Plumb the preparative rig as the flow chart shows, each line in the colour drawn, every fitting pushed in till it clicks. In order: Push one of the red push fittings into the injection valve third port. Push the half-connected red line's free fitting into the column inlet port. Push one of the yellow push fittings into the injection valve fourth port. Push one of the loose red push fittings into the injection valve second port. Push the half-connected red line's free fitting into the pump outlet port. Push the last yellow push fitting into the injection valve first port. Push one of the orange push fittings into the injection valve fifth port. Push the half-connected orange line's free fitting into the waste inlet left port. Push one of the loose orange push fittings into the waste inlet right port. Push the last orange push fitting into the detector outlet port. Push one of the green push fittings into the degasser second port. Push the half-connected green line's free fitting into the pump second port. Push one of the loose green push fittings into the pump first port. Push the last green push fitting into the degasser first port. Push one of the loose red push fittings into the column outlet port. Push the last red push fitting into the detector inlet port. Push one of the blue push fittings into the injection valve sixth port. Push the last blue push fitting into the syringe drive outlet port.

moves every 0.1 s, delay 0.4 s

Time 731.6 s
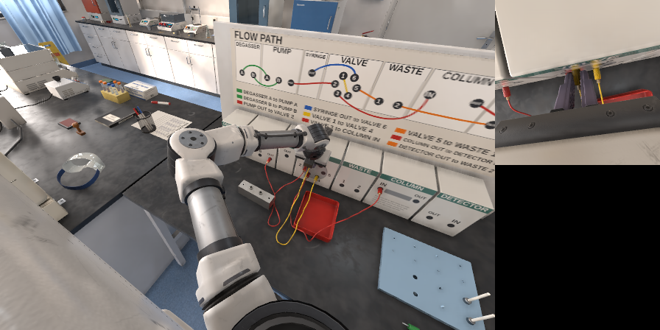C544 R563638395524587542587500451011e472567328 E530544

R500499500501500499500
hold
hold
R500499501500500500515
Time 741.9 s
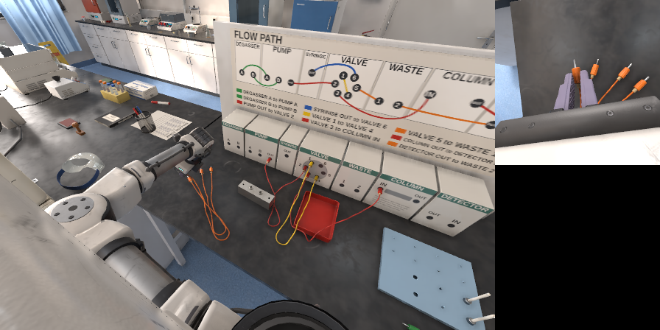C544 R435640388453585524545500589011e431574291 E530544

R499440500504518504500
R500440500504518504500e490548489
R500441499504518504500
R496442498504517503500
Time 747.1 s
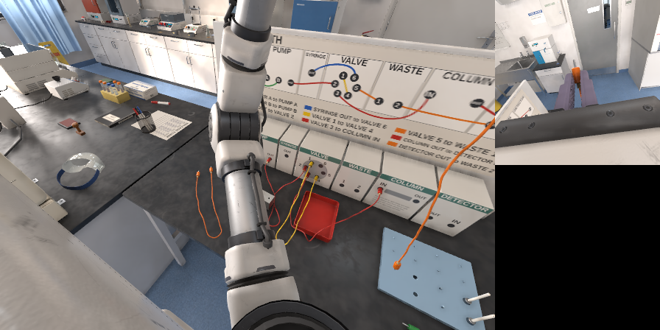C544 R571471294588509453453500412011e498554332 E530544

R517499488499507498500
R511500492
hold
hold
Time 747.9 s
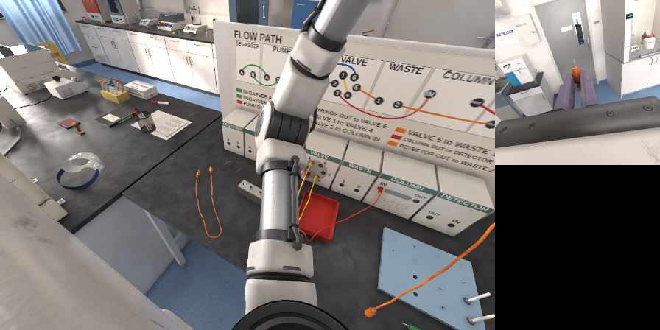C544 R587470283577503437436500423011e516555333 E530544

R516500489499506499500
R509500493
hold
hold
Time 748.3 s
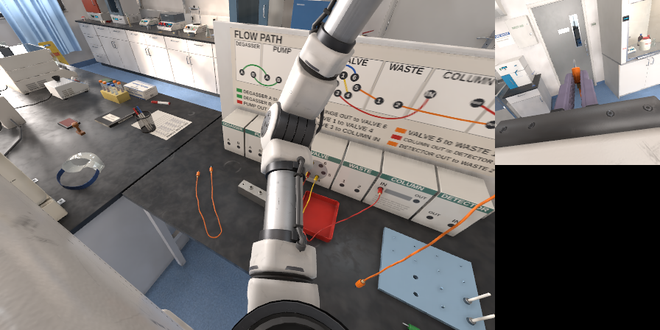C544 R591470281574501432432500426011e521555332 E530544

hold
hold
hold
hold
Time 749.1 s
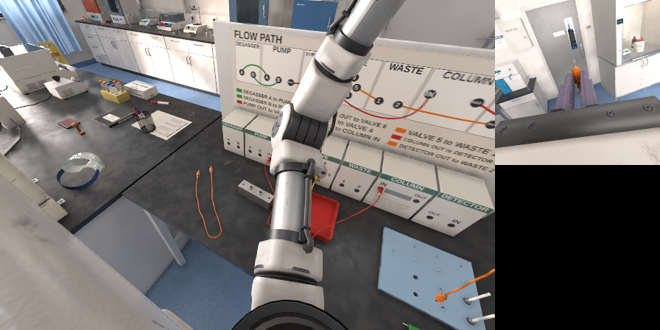C544 R593470279572500430430500428011e524556332 E530544

hold
hold
hold
hold
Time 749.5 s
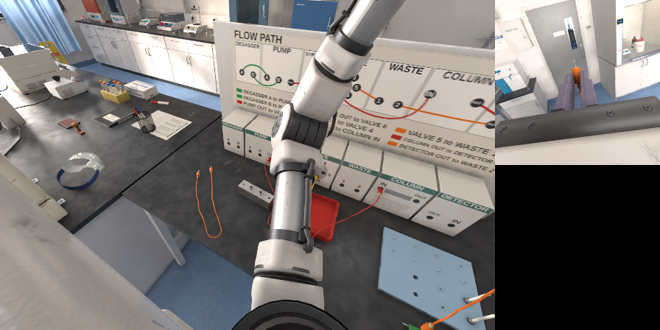C544 R593470279572500430430500428011e524556332 E530544

hold
hold
hold
hold
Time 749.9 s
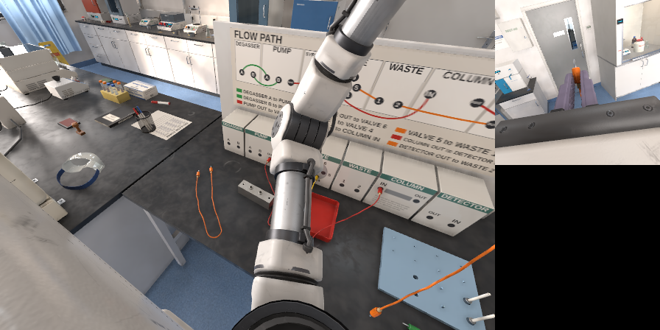C544 R593470279572500430430500428011e524556332 E530544

hold
hold
hold
hold
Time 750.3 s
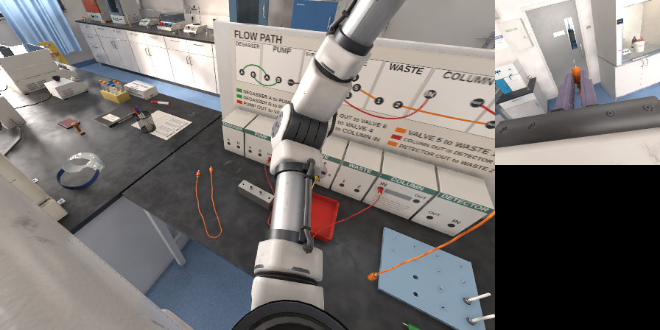C544 R593470279572500430430500428011e524556332 E530544

hold
hold
hold
hold
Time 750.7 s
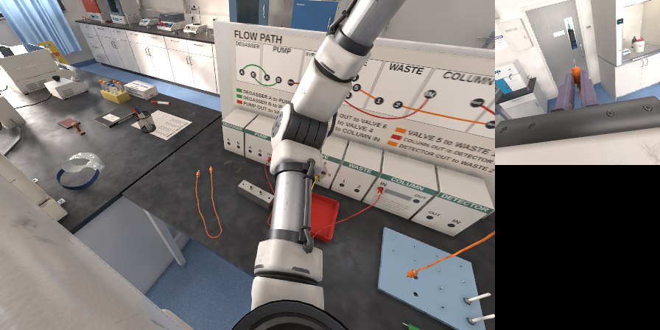C544 R593470279572500430430500428011e524556332 E530544

hold
hold
hold
hold
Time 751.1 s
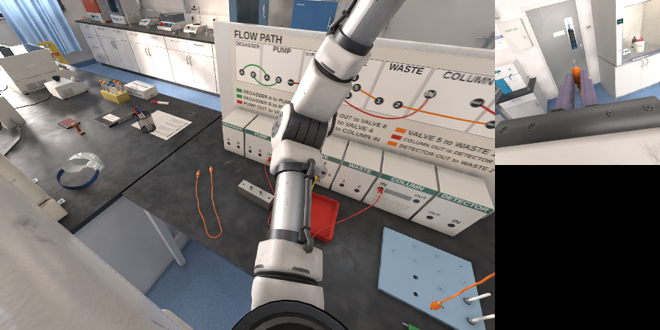C544 R593470279572500430430500428011e524556332 E530544

hold
hold
hold
hold
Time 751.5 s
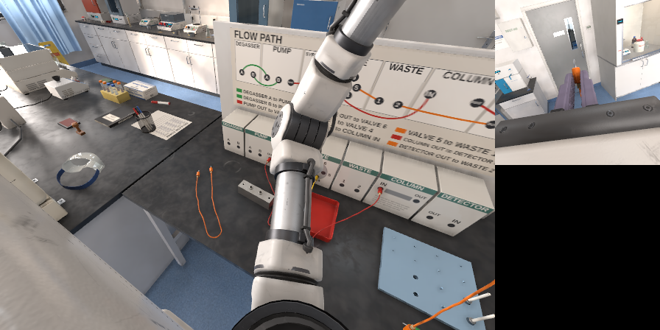C544 R593470279572500430430500428011e524556332 E530544

hold
hold
hold
hold
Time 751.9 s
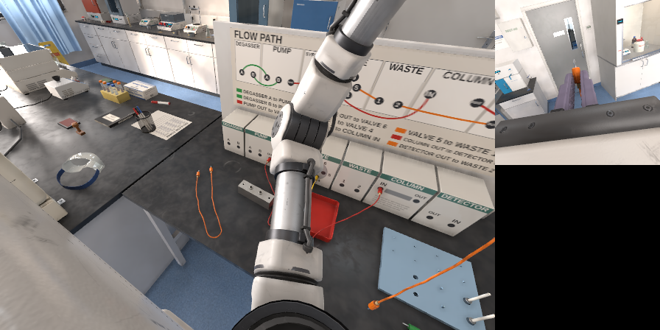C544 R593470279572500430430500428011e524556332 E530544

hold
hold
hold
hold
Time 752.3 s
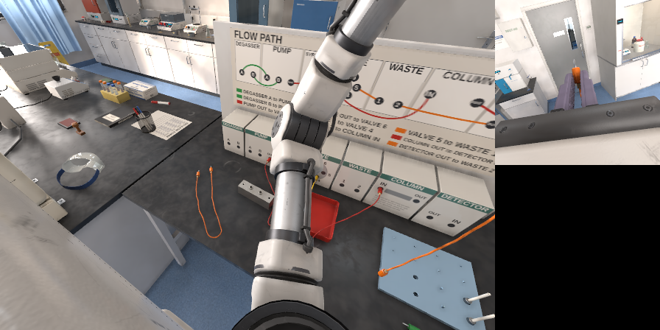C544 R593470279572500430430500428011e524556332 E530544

hold
hold
hold
hold
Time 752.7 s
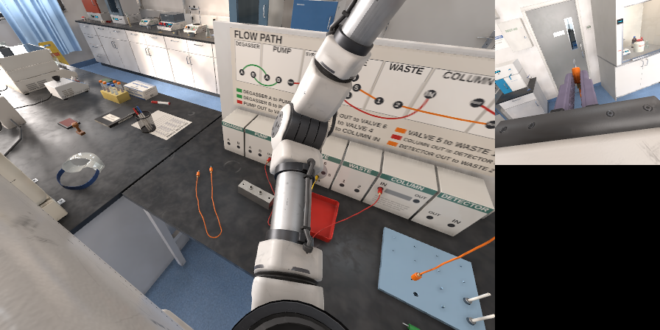C544 R593470279572500430430500428011e524556332 E530544

hold
hold
hold
hold
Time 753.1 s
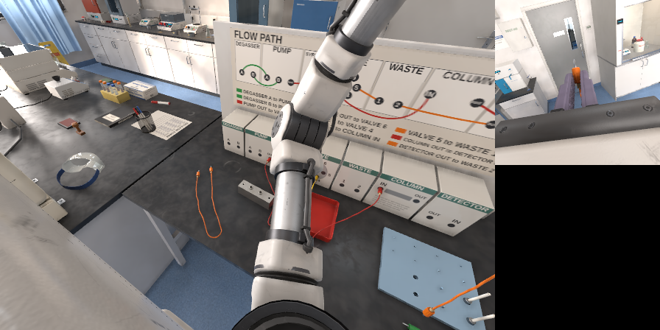C544 R593470279572500430430500428011e524556332 E530544

hold
hold
hold
hold
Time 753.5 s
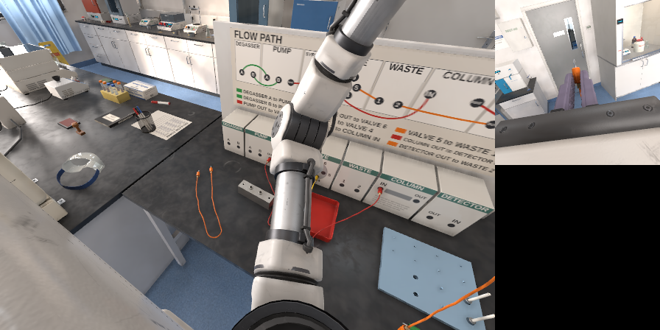C544 R593470279572500430430500428011e524556332 E530544

hold
hold
hold
hold
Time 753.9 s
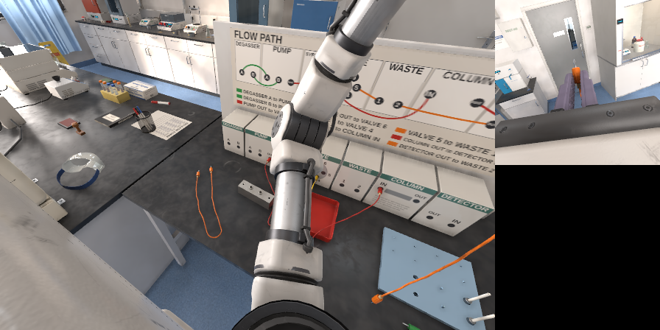C544 R593470279572500430430500428011e524556332 E530544

R500513500501497501500
R500527500503493502500e480515507
R500536500504491504500e473518508
R499536500504491505500e474515506
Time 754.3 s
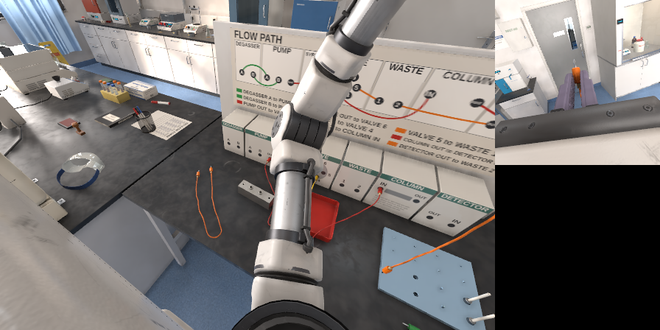C544 R593470279572500430430500428011e524556332 E530544

R500529500503493504500e480512504
R500520500502495502500
R500513500501497502500
R500510500501498502500
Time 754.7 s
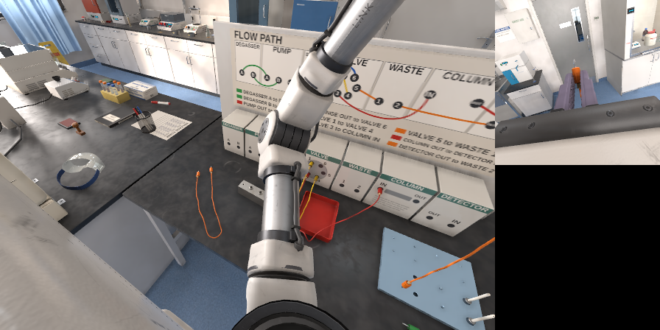C544 R593483279579506439439500421011e515562334 E530544

R500508500501498501500
R500507500501498501500
R500507500501498501500
R500508500501498501500
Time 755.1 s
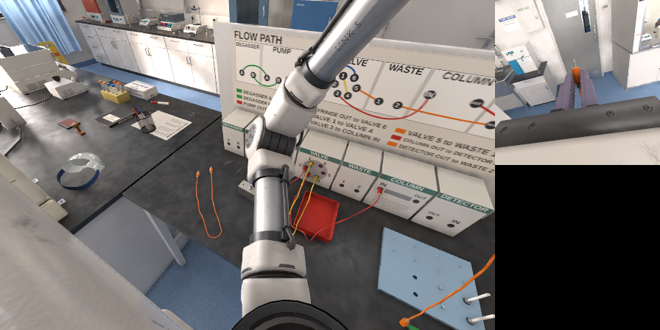C544 R593490279582510443443500418011e511565335 E530544

R500508500500498501500
R500507500500498501500
R500507500501498501500
R500508500501498501500
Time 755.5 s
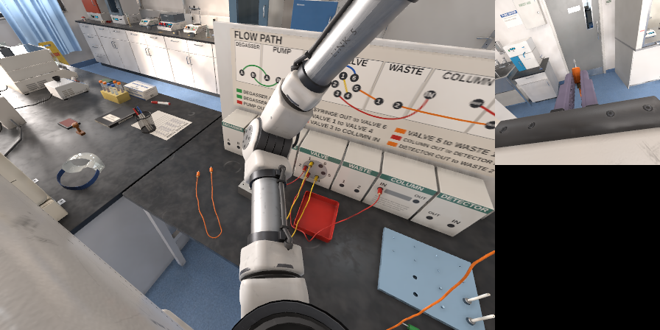C544 R593493279583512446446500416011e509566335 E530544

R499510500501497501500
R499514501501496502500
R499524505502494503500e481508500
R498533512502491505500
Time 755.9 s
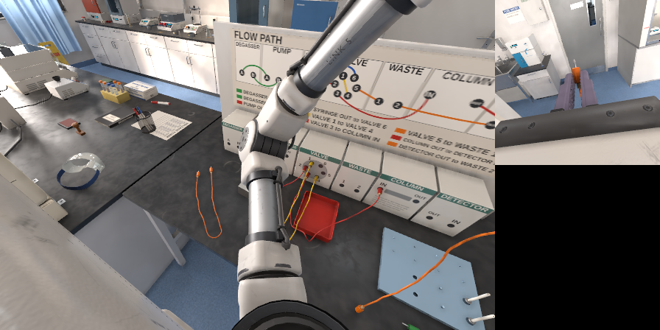C544 R593496279585513449448500415011e507567336 E530544

R495540524503488507500
R492543534503485508500
R491545541503484509500e461518494
R491546543503484509500
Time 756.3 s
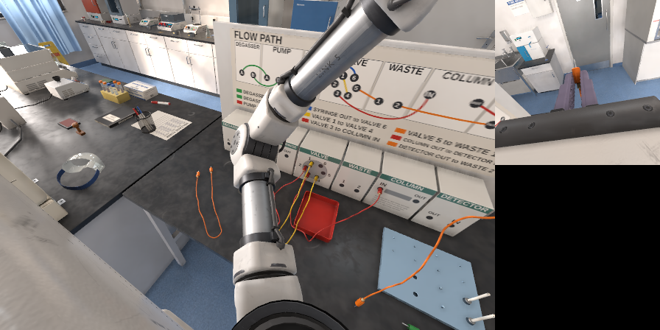C544 R592505281588518456456500410011e500570335 E530544

R491546544503484510500
R491547543502483510500
R489548541501483510500e467515488
R488549538501483510500e468514487
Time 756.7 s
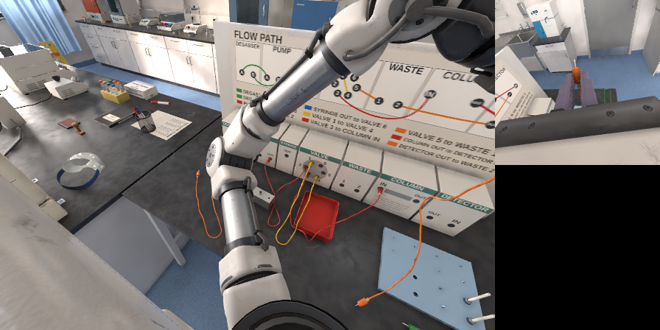C544 R589523297593529477476500403011e486578333 E530544

R488549536500483510500e472513487
R489550535500483510500e477514488
R489551534499484510500e480513488
R488551534498484510500e480513488
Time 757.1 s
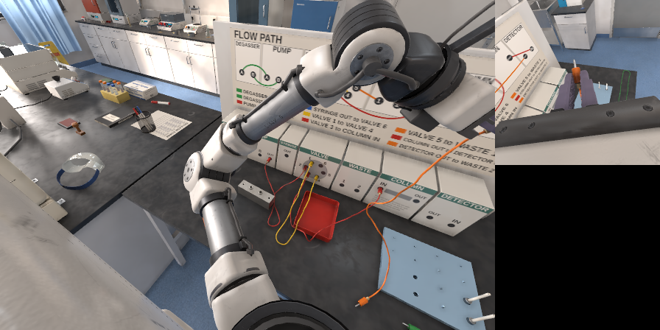C544 R585543313591542499499500400011e473586329 E530544

R488551534498484510500e483512489
R488551533498483509500e487513490
R488551533497483509500e489512491
R488551533496483509500e493510493
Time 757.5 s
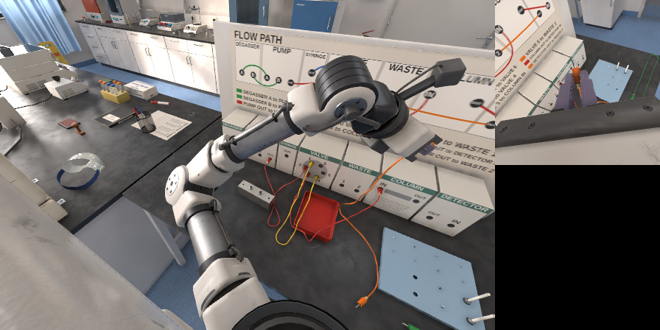C544 R580564328582554518522500402011e464592324 E530544

R489550534496484509500e496509495
R489550534496484508500e498510496
R489550534495484508500e499509497
R489550534494484508500e502509499
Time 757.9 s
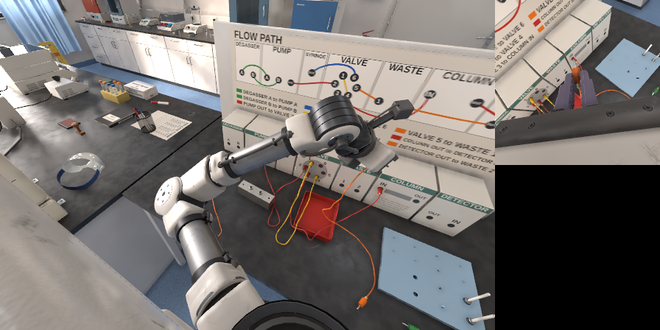C544 R575585341568565533544500410011e460597320 E530544

R490550534494484507500e507509501
R492550533494484507500e509511503
R495550533494484507500e513511505
R498549533494484506500e517510507
